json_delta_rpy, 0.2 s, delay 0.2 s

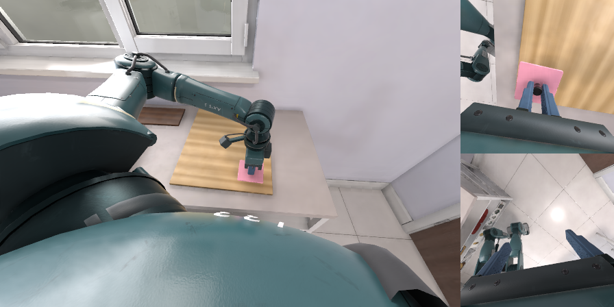R 288 -385 309, 0 0 -100, 0 -100 0, 110. L 375 199 74, 0 0 -100, 85 53 1, 16. Base. Head 40 50. Camera 88 49 525, 49 41 -77, 64 -77 0

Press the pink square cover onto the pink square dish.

{"left": {"position": {"x": -22.3, "y": 29.1, "z": 7.5}, "rotation": {"roll": 0.3, "pitch": 0.2, "yaw": -2.7}, "grip": 0.00}}
